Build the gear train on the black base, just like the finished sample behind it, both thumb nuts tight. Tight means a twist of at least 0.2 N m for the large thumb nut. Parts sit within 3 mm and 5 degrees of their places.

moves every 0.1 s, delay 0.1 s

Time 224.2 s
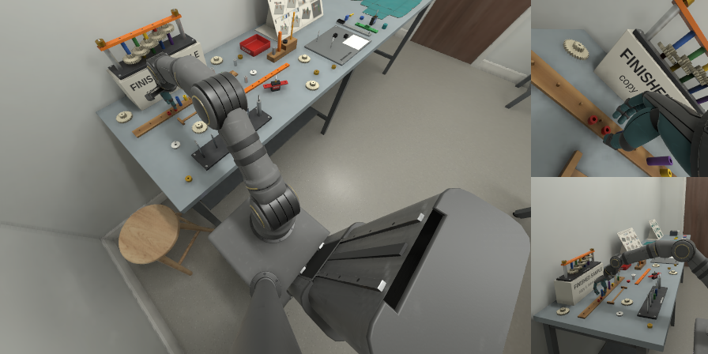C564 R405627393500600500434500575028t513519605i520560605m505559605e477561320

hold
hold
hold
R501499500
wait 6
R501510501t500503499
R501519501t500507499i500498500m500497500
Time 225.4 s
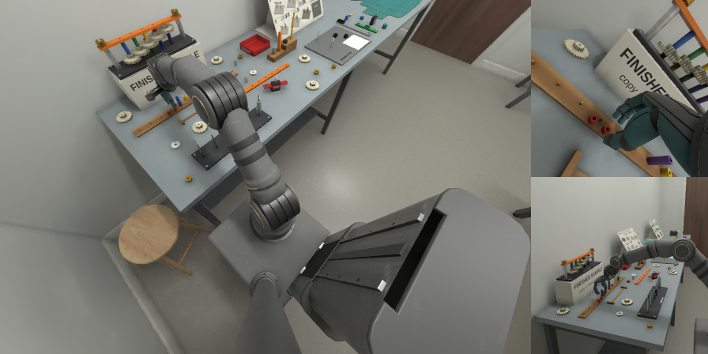C564 R405627393500600500434500575028t513519605i520560605m505559605e477561320

R501519501t500502500i501500500m500499500
R501513501t500505499i500498499m500498499
R500505501500501501500t500498500i500499500m501500500
hold
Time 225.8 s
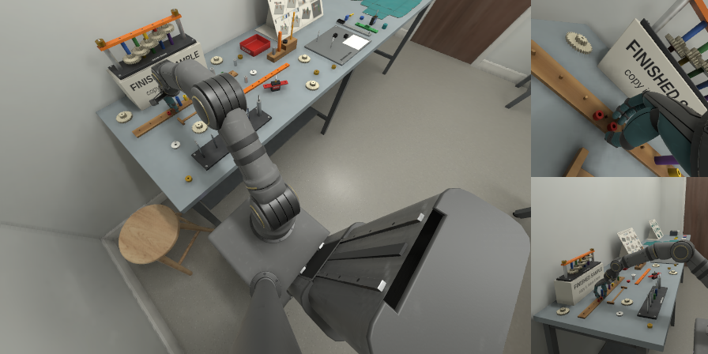C564 R406632393500600500434500575021t513524604i520558605m505557605e477562321

R500500500m500500501
R500499500500500500500
Rt500502500i500498500m500497500
Rt500504500i500496500m500494500
Ri500496500
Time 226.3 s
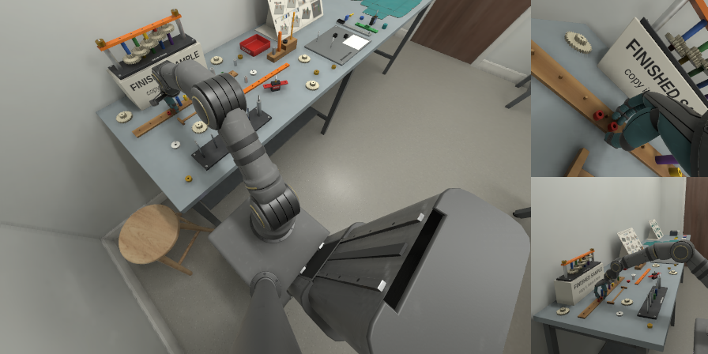C564 R406632393500600500434500575022t513522604i520557605m506556605e477562321

Rt500503500i500496500m500495500
Rt500503500i500496500m500494499
Rt500503500i500496500m500494500
Rt500503500i500495500m500495500
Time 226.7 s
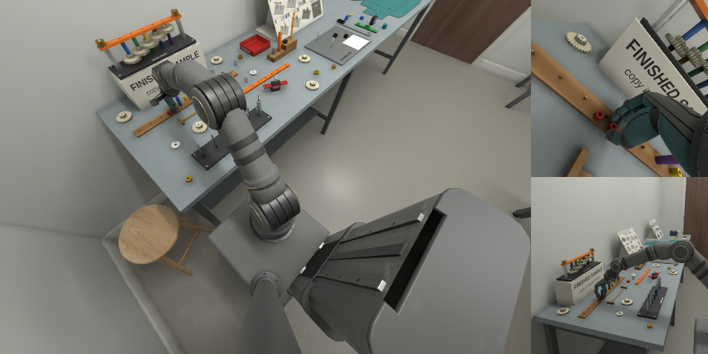C564 R406632393500600500434500575012t513526604i520552605m506549605e477562321

Rt500503500i500495500m500495500
Rt499500500i500499500m500498500
Rt500504499i499499499m500499499
Rt501509497i499497498m499498498
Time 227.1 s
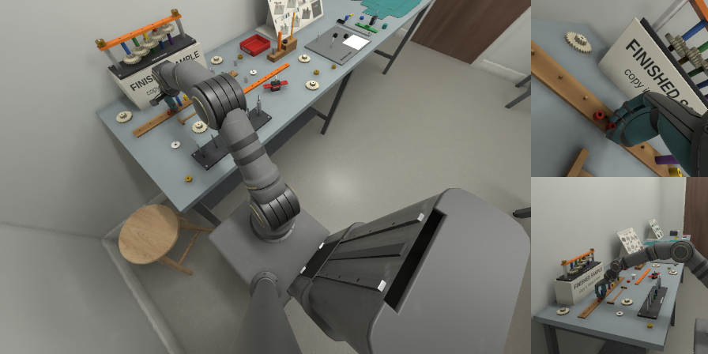C564 R406632393500600500434500575008t513527605i520549606m506545606e477562321

hold
Rt501506498m500498499
R501494500i499495499
R502486499t500505499
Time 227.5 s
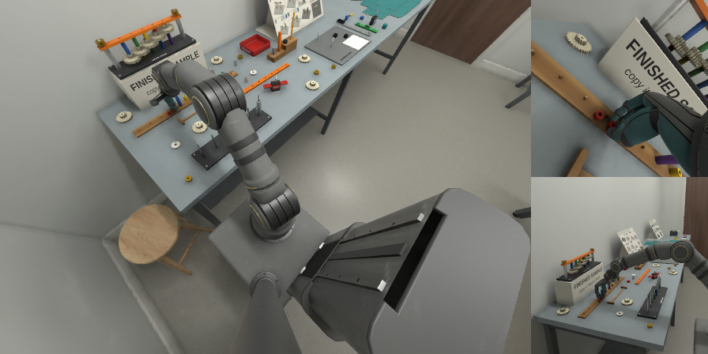C564 R406632393500600500434500575005t513530604i520550605m505544604e477562321

R507471494500497500500
R515459486500494500500
R528458474500492500500t501507498i499494498m500498500
R539464462500491500500
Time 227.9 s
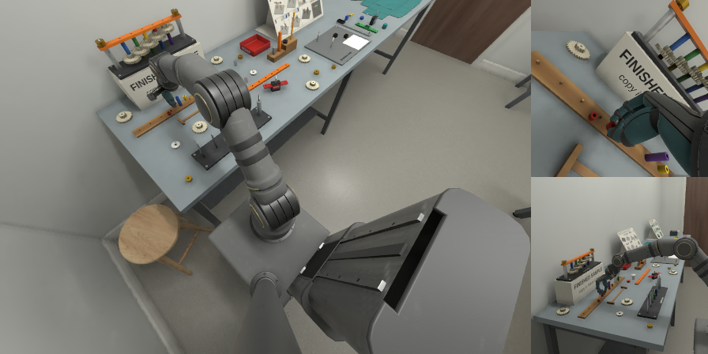C564 R409622390500600500431500572005t513529604i520550606m505544605e482557317

R547472454500490500500t501508498i499493498
R551477449499490499500t501509498m500498499
R553480447499489499500t501510497
R554481447499489499500i499492498m499497499
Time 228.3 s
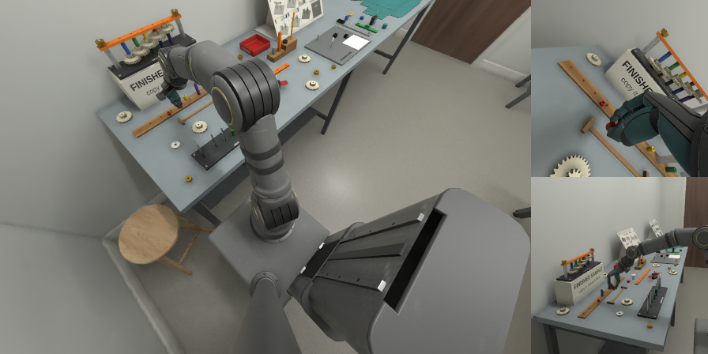C564 R424613376499600500424499565004t513530604i520550606m506543605e495546303

R554482447499490499500t501510497i498491497
R554482447499490499500
R553481447499490499500
R552483448499489500500
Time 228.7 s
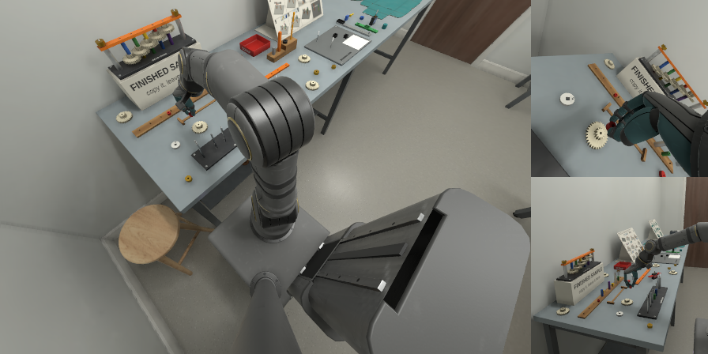C564 R440608359500600501417500556003t512530604i520549606m505542605e502541282

R547494454499490500500
R538506462499491500500
R525514475499493500500
R514515486
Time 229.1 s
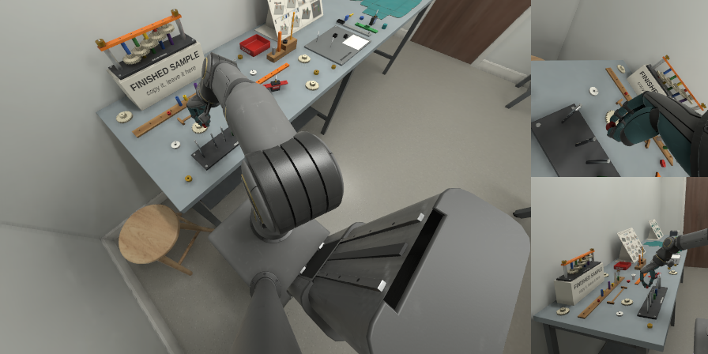C564 R452607348500600501413499549003t512530604i520549606m505542605e506543268

R506511495
hold
hold
hold
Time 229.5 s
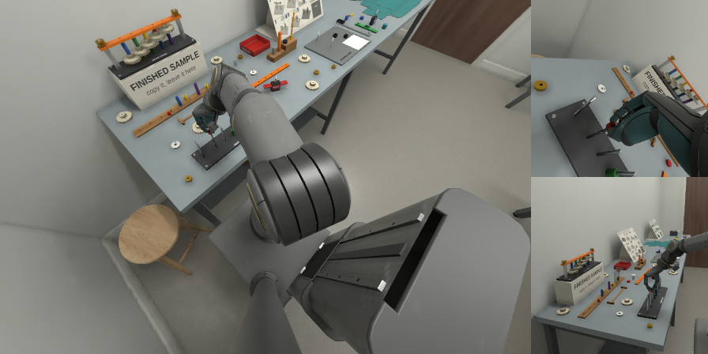C564 R454610345500600500411500546003t512530604i520549606m505542605e507543266

hold
hold
Rm501499500
hold
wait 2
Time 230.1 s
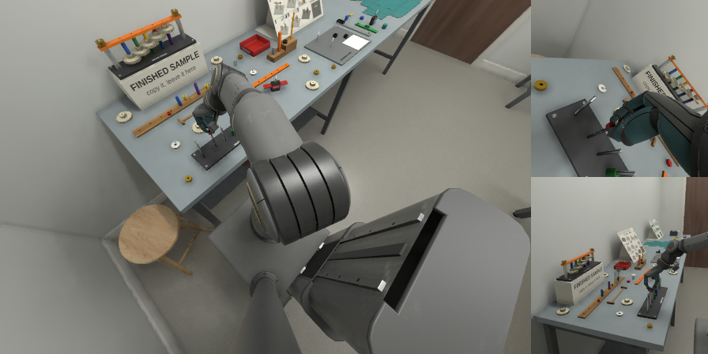C564 R454610345500600500411500546003t513530604i520549606m506543605e507543266

hold
hold
R499500501
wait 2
R500501502
R500503503
R500504505
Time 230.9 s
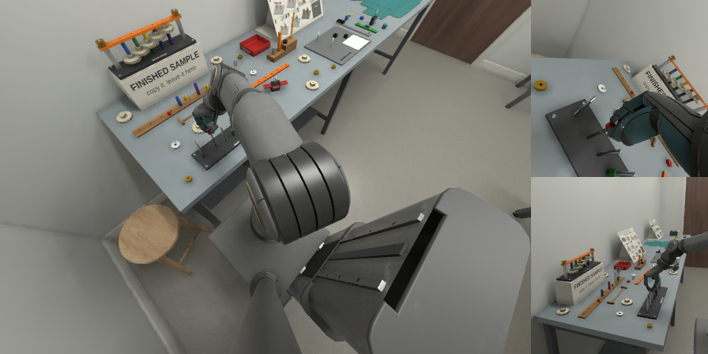C564 R454610345500600500411500546003t513530604i520549606m506542605e507543266

R499505504
R499506503501500501500
R500506502
R500506501
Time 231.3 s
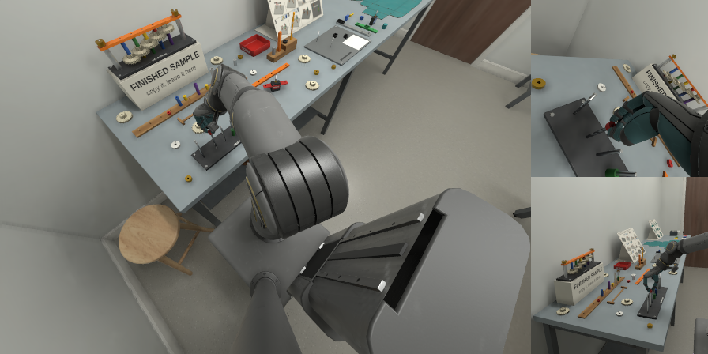C564 R454612346499600500411499546003t513530604i520549606m506542605e507543267

R500506501500500500500
R500507500
R499505501t502511496i499490496m500500499
R499503501
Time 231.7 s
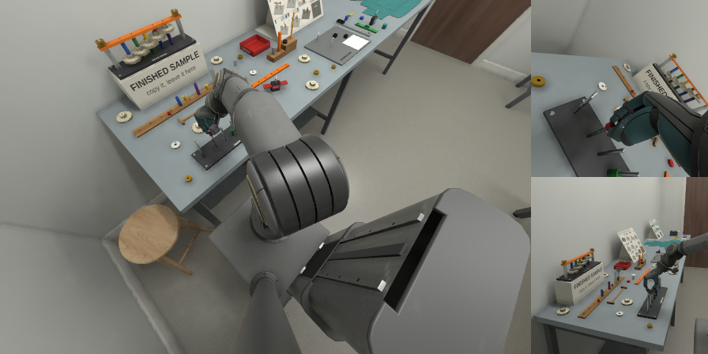C564 R454614346499600501411499546003t513530604i520549606m506542605e507543268

hold
hold
R500517501
R500534501t504511497i497492497m500499501
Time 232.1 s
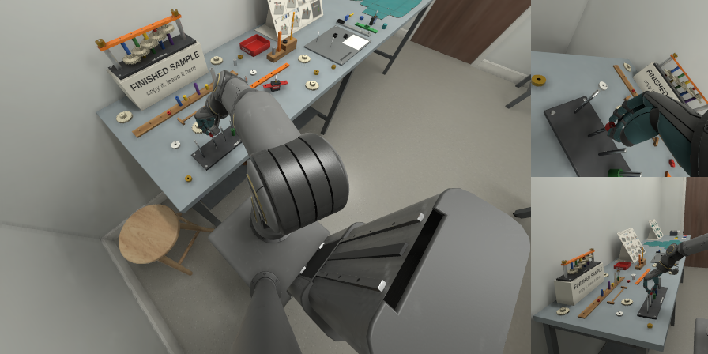C564 R454614346499600501411499546003t512530604i521548605m506543604e507543268

R500547501
R500549501
R500538501
R500525500
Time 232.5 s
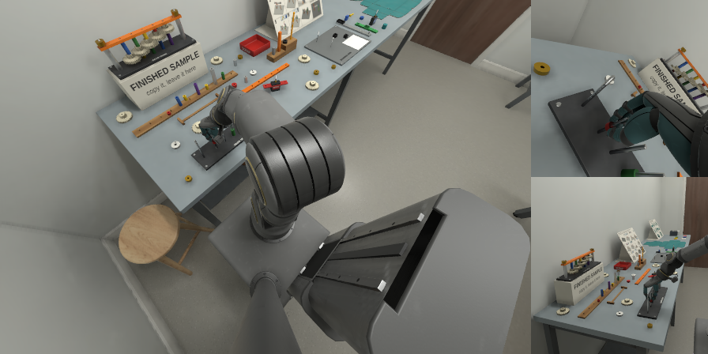C564 R454627347499600501411499546004t513529605i520548605m506542605e506542276

hold
hold
R500502501
hold
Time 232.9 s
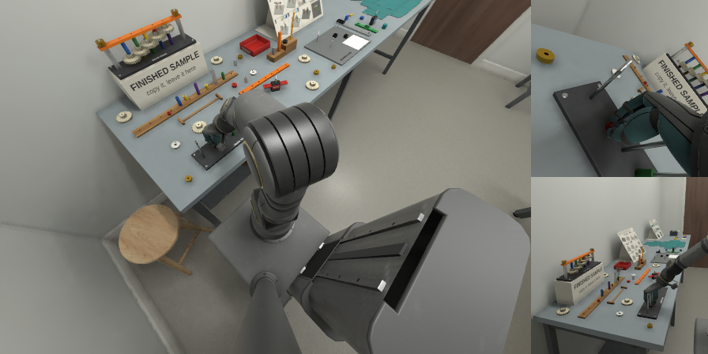C564 R454631346499600501411499546004t513529605i520548605m506542606e506541277

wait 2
R499500501t502509497i499493498
Rt501503499i500498499
R499499501t500499500i500501500m500501500
R499497501t500499500m500502500
R500484501t500498500i499502500m500503500
R500469501t500498500i500503500m500503500
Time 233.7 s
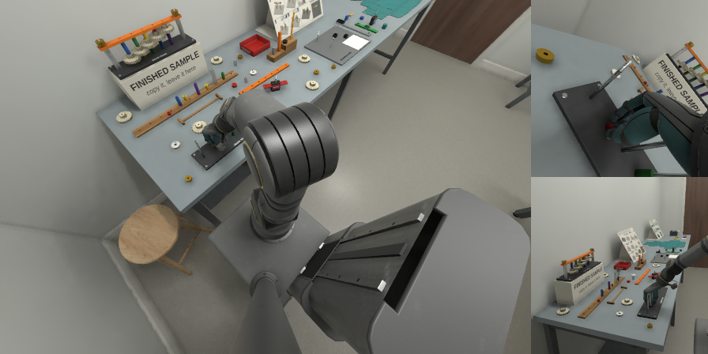C564 R454630347499600501411499546008t513527605i520550606m506544605e506541277

R500450501t500495500i500506500m500507500e502504471
R499438503500501500500t500493500i500508500m500514500
R494439516499504500500t500496500i500505500m500512500
R488450532499508499500
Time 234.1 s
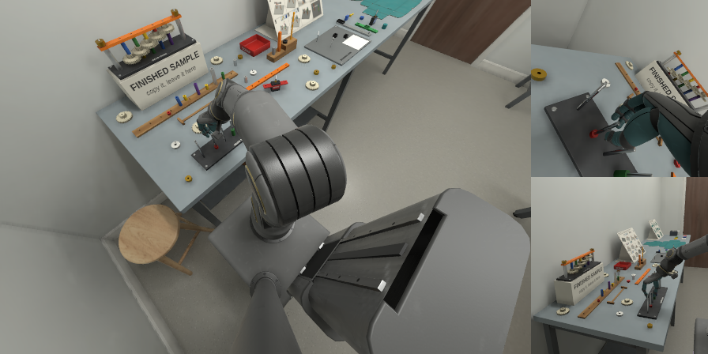C564 R454614348499600501412498547023t513521605i520557605m506555605e506543269

R481469550499511499500
R475486563500512500500
R472497570500512500500
R470503574500512501500
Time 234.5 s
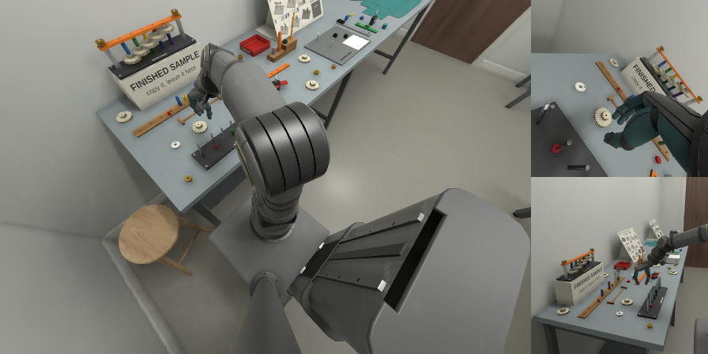C564 R447606364500600500418500557024t513521605i520557605m506558605e502541283

R470505575500512501500
R469505576501513501500
R469506576501513500500
R469506576501513500500
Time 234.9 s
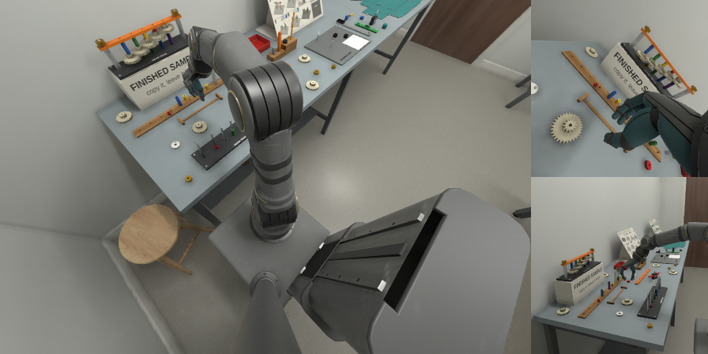C564 R439607384500600499425501566024t513521605i520557605m506558605e499544299

R469506576501513500500
R470508574501512500500
R473516565501512500500
R478524554501511500500
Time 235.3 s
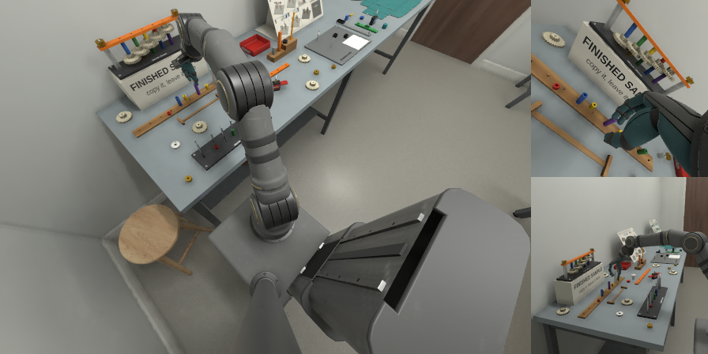C564 R430609407500600499434501575024t513521605i520557605m506558605e490555319

R485525535
R491521519
R496513508
hold
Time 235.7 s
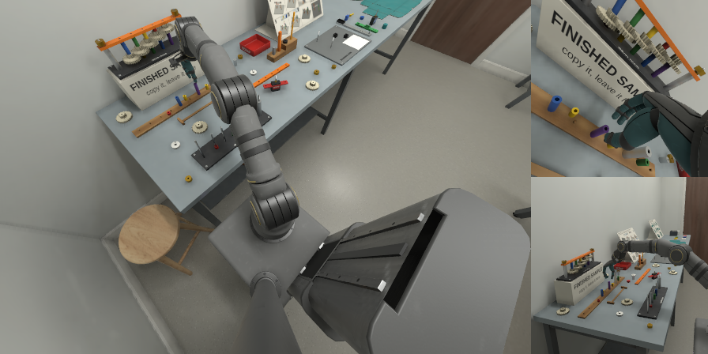C564 R426616418500600499440501580024t513521605i520557605m506558605e482569330

R500503501
hold
hold
R500500500
hold
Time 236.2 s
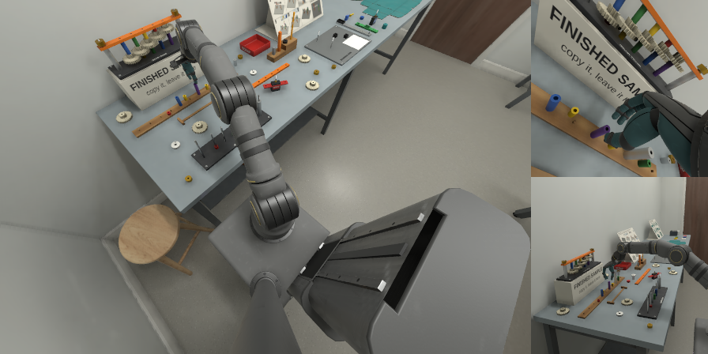C564 R426617418500600499440500580024t513521605i520557605m506558605e482569331

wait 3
R500511500
R499523500
R499532500501501500500
R499533500
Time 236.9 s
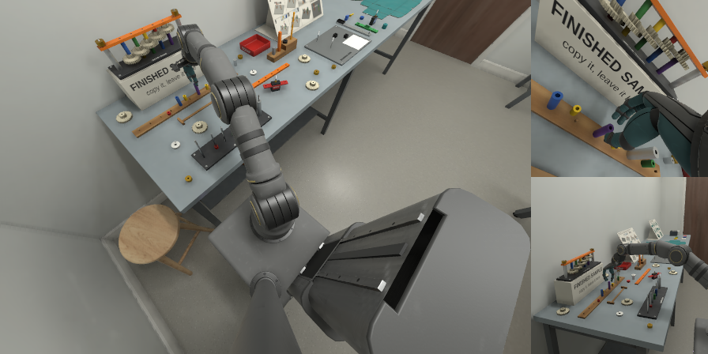C564 R425622418500600499441500580024t513521605i520557605m506558605e482570331

R500524499
R500514499500500500500
hold
hold
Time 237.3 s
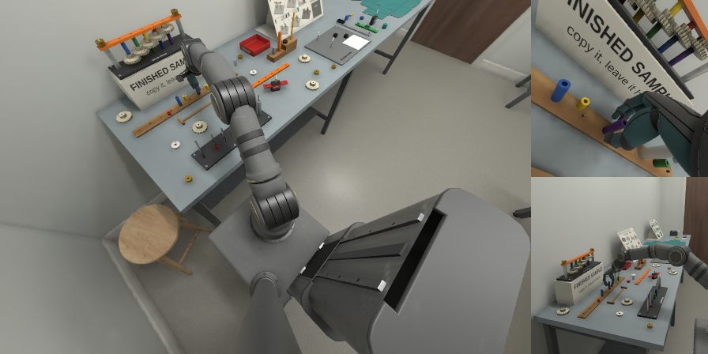C564 R425628418500600500441500581024t513521605i520557605m506558605e482570331

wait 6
Rt500507500i500494500m500495500
hold
Rt500507500i500494500m500495500
Rt500506500i500494500m500494500
